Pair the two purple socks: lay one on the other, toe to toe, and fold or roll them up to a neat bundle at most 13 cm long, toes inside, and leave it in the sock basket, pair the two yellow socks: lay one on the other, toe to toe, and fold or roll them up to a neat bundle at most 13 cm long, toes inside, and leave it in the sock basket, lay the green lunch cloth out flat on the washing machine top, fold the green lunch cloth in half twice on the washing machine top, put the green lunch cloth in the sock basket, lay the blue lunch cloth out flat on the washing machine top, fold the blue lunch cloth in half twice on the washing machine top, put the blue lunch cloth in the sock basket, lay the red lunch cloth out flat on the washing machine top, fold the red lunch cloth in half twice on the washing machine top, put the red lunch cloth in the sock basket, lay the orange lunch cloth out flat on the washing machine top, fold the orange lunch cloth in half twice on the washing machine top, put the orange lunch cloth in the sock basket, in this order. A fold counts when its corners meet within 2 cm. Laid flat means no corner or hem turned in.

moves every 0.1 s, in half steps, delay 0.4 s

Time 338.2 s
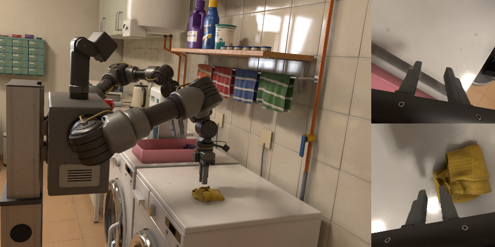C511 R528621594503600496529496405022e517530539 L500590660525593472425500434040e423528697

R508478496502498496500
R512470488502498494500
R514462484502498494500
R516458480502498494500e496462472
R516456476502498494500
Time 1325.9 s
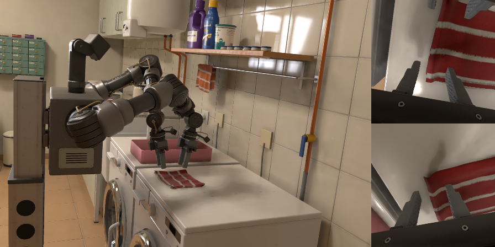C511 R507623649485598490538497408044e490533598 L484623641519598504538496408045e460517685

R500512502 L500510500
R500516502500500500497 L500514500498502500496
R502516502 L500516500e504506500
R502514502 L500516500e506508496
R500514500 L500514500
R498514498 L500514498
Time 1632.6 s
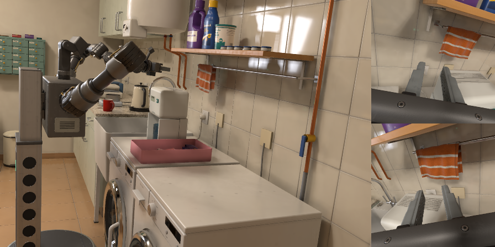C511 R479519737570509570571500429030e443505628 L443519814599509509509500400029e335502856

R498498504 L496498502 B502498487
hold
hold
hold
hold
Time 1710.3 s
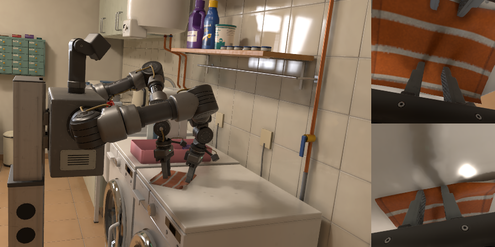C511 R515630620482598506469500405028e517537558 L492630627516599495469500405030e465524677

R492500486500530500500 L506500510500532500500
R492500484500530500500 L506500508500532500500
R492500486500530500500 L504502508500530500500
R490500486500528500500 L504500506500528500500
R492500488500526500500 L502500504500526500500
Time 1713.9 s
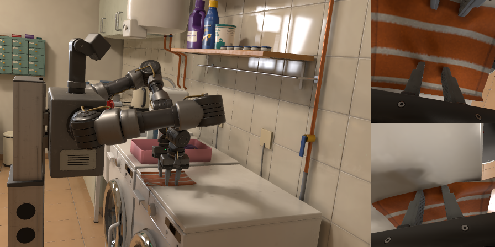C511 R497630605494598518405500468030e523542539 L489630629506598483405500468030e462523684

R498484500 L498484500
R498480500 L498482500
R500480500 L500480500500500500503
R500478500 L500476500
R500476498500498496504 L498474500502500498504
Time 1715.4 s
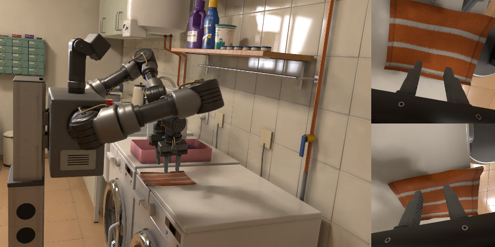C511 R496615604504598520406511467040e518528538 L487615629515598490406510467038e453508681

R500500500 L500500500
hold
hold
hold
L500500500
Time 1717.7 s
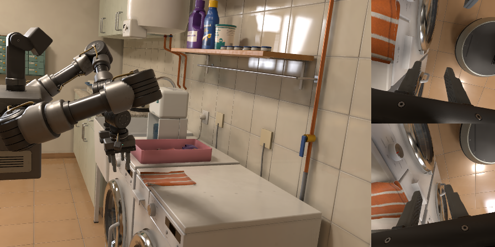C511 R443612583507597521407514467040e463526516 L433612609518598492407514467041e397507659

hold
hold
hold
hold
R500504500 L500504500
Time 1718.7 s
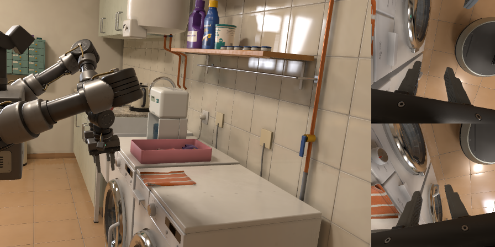C511 R435613580507597521407514467040e457527514 L425613605518598492407514467041e391508657

R500546500e500546500 L500546500e502546500
R500542500e500544500 L500544500e500544500
R498544500e500546500 L498544500e500544500
R500544500e500544500 L498544500e500544500
R500542500e500542500 L500542500e498542500
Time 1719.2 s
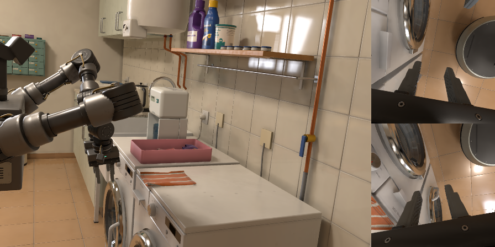C511 R435625580507597521407514467040e457540514 L425625606517598492407514467041e392520657

R500540500e498542498 L500540500e498542500
R500532500e496536496 L500532500e494536500
R500520500e496522496 L500518500e494524500
L500506500
hold
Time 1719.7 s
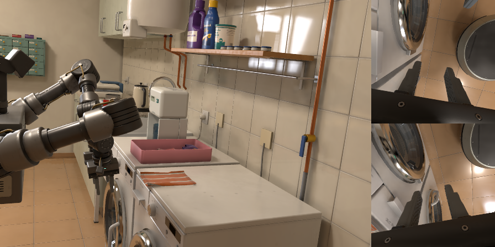C511 R435635580507597521407514467040e457549514 L425635606517598492407514467041e392529656

hold
hold
hold
R500500502500500498500 L500500502500500498500
R502498504502500496503 L502498504502500496503
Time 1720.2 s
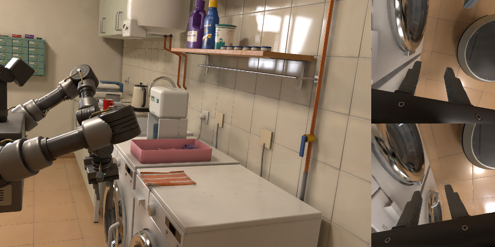C511 R435640580507597521407514467040e457553514 L425639606518598492407514467041e391534657

R506496506504500492500 L504496510502500492500
R508494508506500488504 L508496512504500488500
R510494512508500484500 L510494516504500482500
R512494514508500482500 L512492518506502480500
R514492516508498480500 L512492520506502478500
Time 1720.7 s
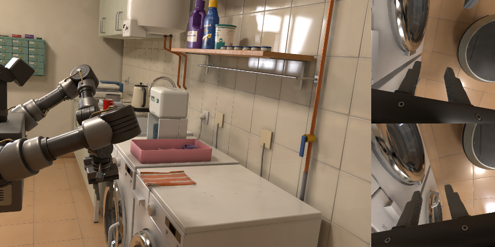C511 R435640580509597522407516467042e456553514 L425639606519598492407516467041e391534657

R516490516510498478503 L514492522506502478503
R518490516510500476500 L516490522506500476500
R518490518510500476500e484476530 L518490522508500474500
R518490518510500476500e482474532 L518490520508500474500
R520490514510500476503e478472532 L520490520508500476503
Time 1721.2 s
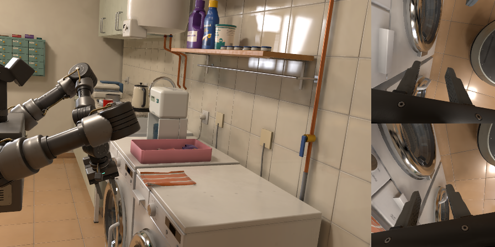C511 R438638584523593529411532468047e455550519 L428638610535594496411532469047e389532657

R520490512510500478500e478476532 L522490516506500476500
R522490512508500480500e478474530 L520492512506500478500
R522492510508500480500e482480528 L522492510508500480500
R526492510508500480500e478482530 L524492510508500480500
R528490510508500480500e480486530 L528490510508500480500
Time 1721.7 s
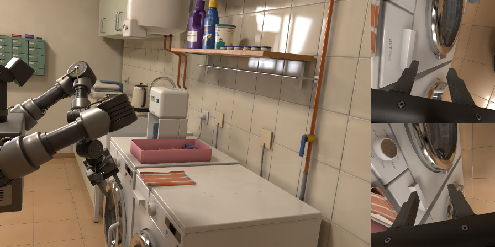C511 R442636587540585536419550471050e451546525 L433635615552585501419550471050e388531656

R532490512506500480503e478486532 L532490512508500480503
R534490512508500478500e482492532 L536490512508500478500
R536490512508500478500e478492536 L536492514508500478500
R536490512508500478500e482498534 L536490514508500478500
R536490512508500478500e486504534 L536488514508500478500
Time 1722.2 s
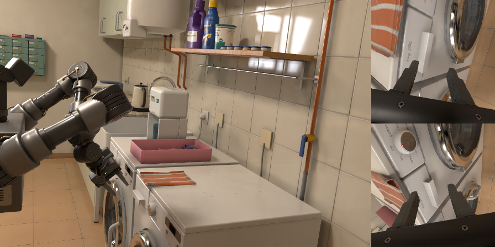C511 R449633590555572542430567475050e445540534 L440633618568573506430567475050e391531649

R534492512506500480500e488506532 L534490512506500480500e520524490
R532490512506500482500e486502532 L530492510506500482500e522528500
R526492510506500486500e488502528 L526494510506500484503e520528502
R522492508506500488503e492506522 L522494508504500486500e516524500
R516494504504500490500e496508516 L516494506504500490500e510516498
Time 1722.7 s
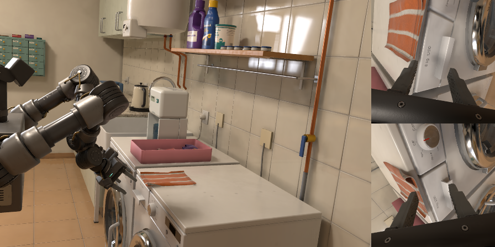C511 R459631593567558546444581480053e441540542 L449630622581558510444581480053e396535645

R510498504 L510496504
R504500502 L506498502
hold
hold
hold
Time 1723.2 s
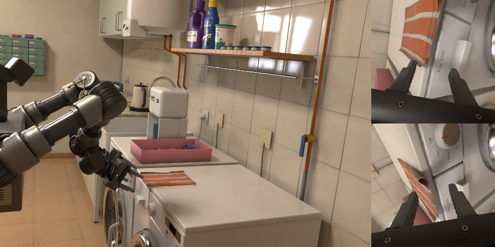C511 R464629595573548549453587484055e440541546 L454629624586549512453587483056e399540646

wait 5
L498500498
hold
hold
hold
R504500500500500498497 L506500502500500498500
R510500502500500496500 L512500504502500496497
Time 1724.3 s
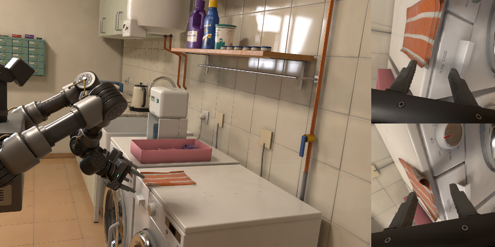C511 R465629596573548549454587484056e440542546 L455629624587548512454587484056e399540645

R518502506502500496500 L518502506502500496500
R524502508502500494500 L522502508502500494500
R528502508502500494500 L528502508502500492496
R528502508504500492497 L528502510502500492497e510528524
R526502506504500492500 L524502510502500494500e506524524
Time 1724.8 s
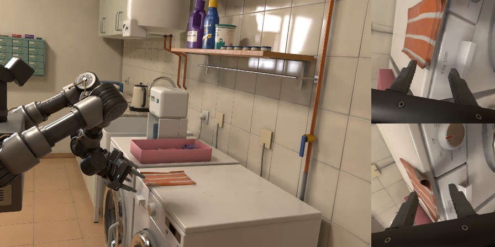C511 R466629596574547549455588484053e440542547 L456629624588547512455588485056e400541646

R520500506502500492496 L520500508502500494497e504516514
R514498504502500494500 L514498506502500494500e504512502
R508496504502500494497 L508496502502500494496e506510498
R506496502502500496500 L506496502502500494500
R506496504502500496496 L506496502502500494496
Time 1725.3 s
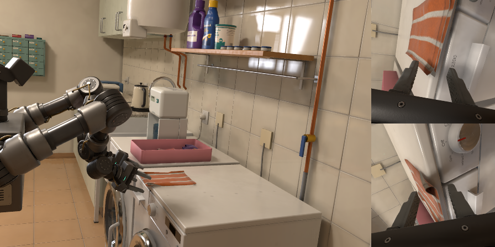C511 R473630598577540550461591486046e445547544 L463629627590541514461591486047e402546651

R506494502502500496500 L506496502502500496500
R504494500502500494497 L506494500502500496497
R504494500 L504494502502500496500
R502494502502500496497 L502494502502500496497
R502492502502500496500 L502494500502500496500
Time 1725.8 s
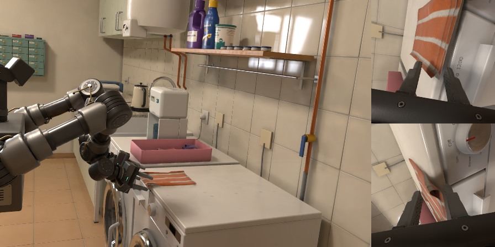C511 R475629599578537550465593487039e444548546 L465629627592536514465593488039e403548650

R502492500502500496497 L502492498500500496500
R500492500502500496500e480492524 L500492500500500496500
R500492500502500496500e474488528 L500492502502500496495
R500492502500500496500 L500492502502500496500
R502496500500502498496
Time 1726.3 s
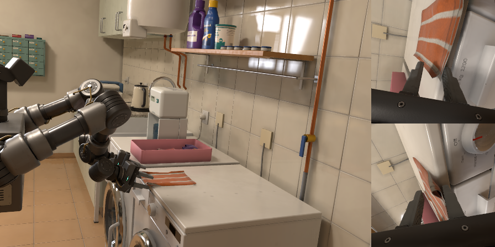C511 R476627599580533551468594489030e443548548 L466627627593533515468594489033e403548648

R504498500 L504498500
R504500500 L506500502500500500497
R506500502 L508500504
R506500502 L508500504
R504500502 L508500502
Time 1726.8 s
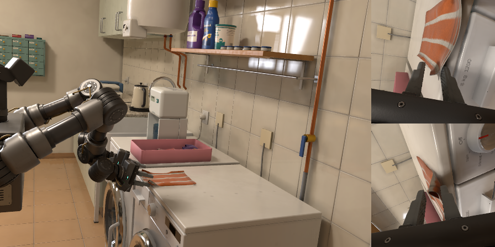C511 R476626599581530551471595490026e439547553 L466626627594531515471595490028e403548647

R504500502500500500497 L506500502e498508516
Le502512514
L500500500500500500497
L500500500500500500496
L500500500500500500509
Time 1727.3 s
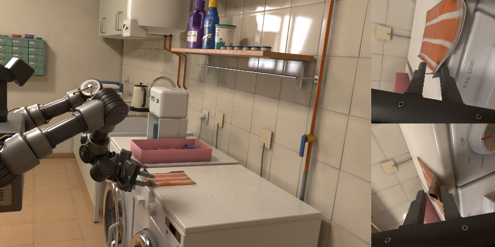C511 R477626600581530551471595490026e441547551 L468626628594531515471595490025e403548650

hold
hold
hold
hold
hold
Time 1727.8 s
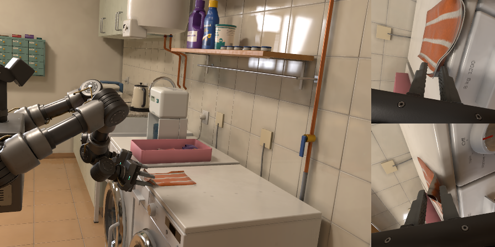C511 R478626600581530550471595490023e441547550 L468626628594531515471595490024e403549651

R500502498500500500497 L498502500500500500495
R500502498500500500494 L498502500500500500490
R500504496 L498504500
R498504496500500500495 L498504502
R498504494 L498504502
R500504494500500500496 L498504502500500500496
R500504494 L496504502
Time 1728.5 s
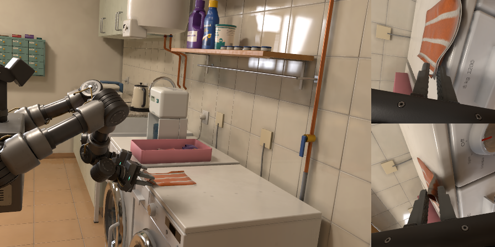C511 R478626599581530550471595490017e441547550 L468626628594531515471595490014e403549651

R500504496500500500497 L496504502500500500497
R500504496 L496502504
R500504496 L498502504
R500504494 L498504504
L498504502
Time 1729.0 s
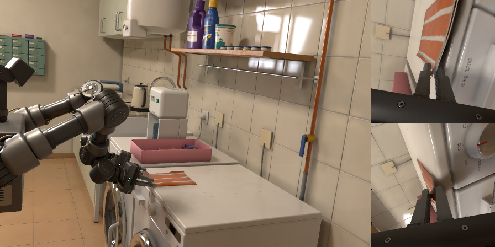C511 R477627598581531551470595490010e441548551 L467627629594531515470595490004e403550651

L496502502
hold
hold
R500500500500500500495 L500500500500500500495
R500500498500500500495
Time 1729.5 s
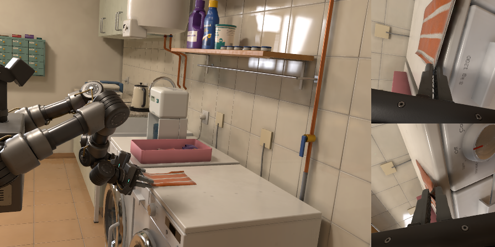C511 R477628597581531551470595490010e441549551 L467628629594531515471595490004e404551651

R498500498500500500495
hold
R500500500
hold
hold
hold
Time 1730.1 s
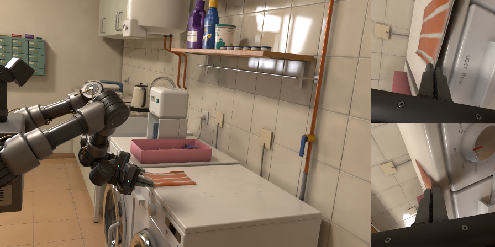C511 R477628597581531551471595490003e441549552 L467628630594531515471595490003e404551651

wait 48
R500496500 L500496500
R500490498498500502500 L500490500498500502500
R500482498498500506500 L498482500498500506500e482486530
R498476498498500510500 L498476500498500508500e476484544
R496470498496500510500 L498472498496500512500e472486552
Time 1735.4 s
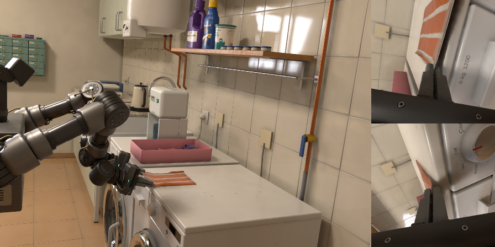C511 R477628597581531551470595490003e442549551 L467628630594531515471595490003e404551651

R496468498494500512500e515472428 L498468498496500512500e470480546
R496466500496500512500e523484422 L496464498494500512500
R498464498496500512500 L496462498496500512500
R498464496496498512500 L498464496496500512500
R496462500496498512500 L496462500496500512500
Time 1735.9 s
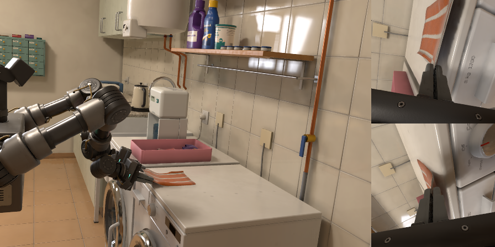C511 R477623597579537550465593488003e444542538 L466623629592537514464593488003e398547661

R494460500496500514500 L494462500494500512500
R494458498496500514500 L494458498494500514500
R494456496494500514500 L494456498494500514500
R492454496494500514500 L492454498496500514500
R492454498496500514500 L492454496496500514500
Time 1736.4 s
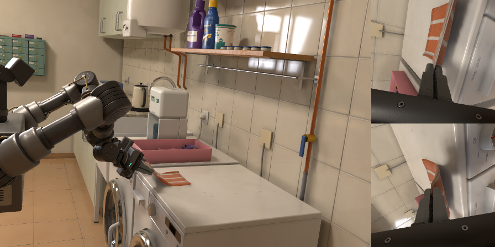C511 R476615596574546549456588484003e446538525 L466615629588546513456589485003e392541665

R492456498496500514500e480470468 L492454498494500514500
R492458496496500512500 L492458498494500514500
R490460496494500512500 L490460496496500512500
R490460496496500512500 L488460496496500512500
R488458496496500512500 L488458496496500510500e472474496
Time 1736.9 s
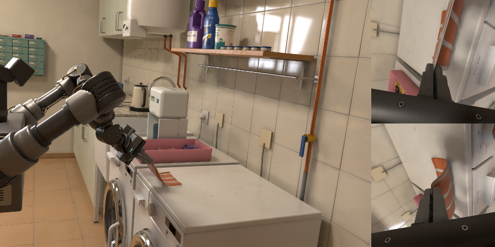C511 R474603596568557546445581481003e442529513 L464602628581558511445581480003e382532669

R486458494496500510500 L486458496496500512500
R484458494496500510500 L486458496496500510500
R486462494496500510500 L486460494496500510500
R488466496496500510500 L486468494498500510500
R490474496498500508500 L490476496498500510500
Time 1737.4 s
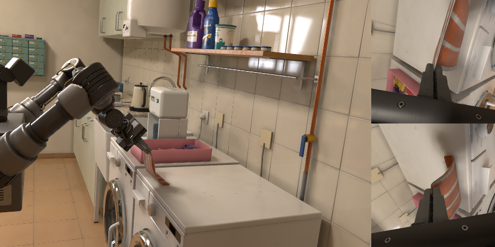C511 R472592595561566544437574477003e437524508 L461592628575566508437574477003e375526669

R492484496498500508500 L492484498498500508500
R496496498498500506500 L494496498498500506500
R498506500496500506500 L498504500498500506500
R498514500 L500512500498500506500
R500516500498500504500 L500518500498500504500
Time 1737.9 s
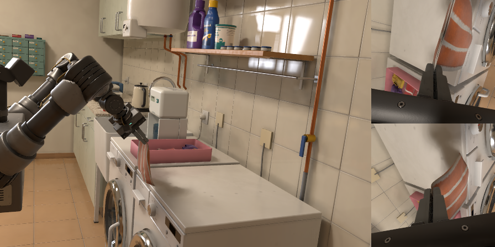C511 R469584593556572542431568475003e434521505 L458584626569573506431568475003e371522668

R500520498498500504500 L498522500498500504500
R500520498498500506500e504502504 L498520500498500504500
R498514500e500500502 L498512500
hold
hold
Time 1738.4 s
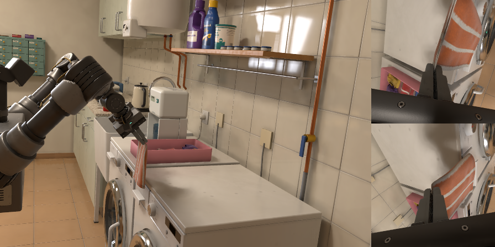C511 R468586593552575541428564474003e435522505 L457586626565575505428564474003e373523668

hold
hold
R500506500 L500506500500500502500
R500510500500502504500 L500510500498500504500
R504512500498502506500 L504512502498500506500
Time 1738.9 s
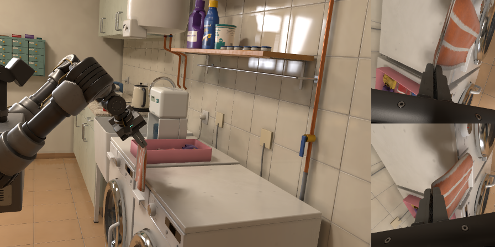C511 R468588593551576540427563473003e435522506 L457588626564576504427563474003e373524669

R508508502498500506500 L508508502498500506500
R516506506498500504500 L514508506498500506500
R522504508498500506500 L520504508498500506500
R528506510498500506500 L528504510498500506500
R532506512498500506500 L534504512498500506500
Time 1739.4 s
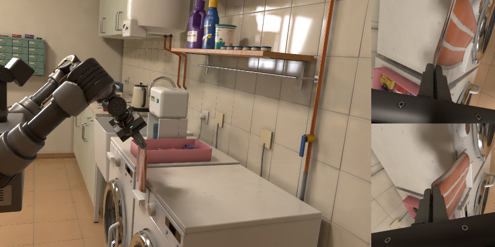C511 R468590593549578540425561474003e436523506 L457590626563578504425561474003e374525669

R534504512498500506500 L536506512498500506500
R536504512498500506500 L536504514498500504500
R536504512498500504500 L534504512498500504500
R534506512498500504500 L534506512498500504500
R532508512498500504500 L532508512498500504500
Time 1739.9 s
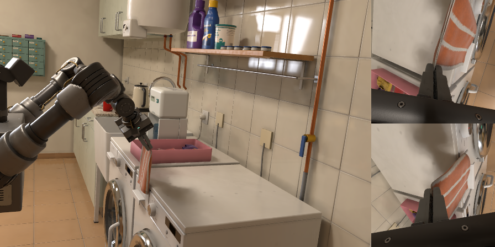C511 R475592596545581538422556473003e439526509 L464591629558582502422556473003e379528668

R532508512498500504500 L532510512498500504500
R532510512498500504500 L530512512498500506500
R532514512498500504500e506510520 L532512512
R532516510500500504500 L532514512498500504500
R532516512500500504500 L534516512498500504500
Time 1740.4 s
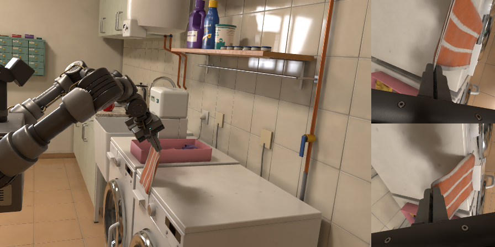C511 R484593599541584537420552471003e442530514 L473593632554584501420552472003e384531665

R532516512498500504500 L532516512
R534516512498500504500 L532518512500498502500
R532518512 L532516512500498502500
R530518510 L532516512500500502500
R532518510 L532518512
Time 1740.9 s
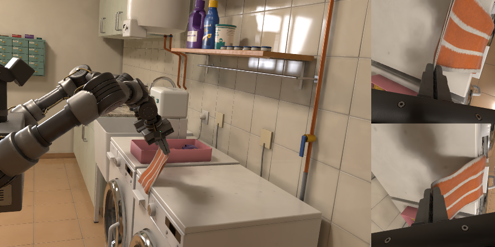C511 R492597602538586536418548471003e444533520 L481597635551586499417548471003e390536662

R534518512 L534520512
R536520514 L536522514
R536524514 L536522514
R536524512 L536522512
R534524512 L534522512
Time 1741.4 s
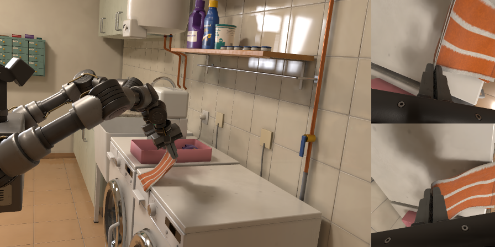C511 R500601605536586535417547470003e447539525 L489601638549587499417547471003e396541657

R532520512 L530522512
R526518510 L526518510
R520512508 L520514506
R512508504 L514508504
R506502502
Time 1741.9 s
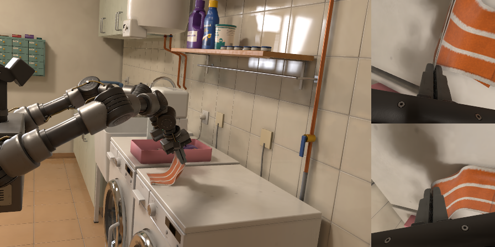C511 R508607608536586535417547470003e448544531 L498607640549587499417547471003e401547653

hold
hold
hold
hold
hold
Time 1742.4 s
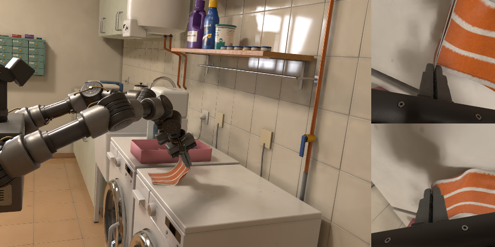C511 R513610609536586535417547470003e449548535 L502610642550587499417547471003e404551649

R496500498 L496500500
R492500498500502500500 L492500498500502500500
R484500496500504500500 L488500498
R478500494500504500500 L484502496500504500500
R474502492500504500500e496484484 L478502496500504502500
R472504492500504502500 L476502494500506502500
R470504492500504502500 L476502494
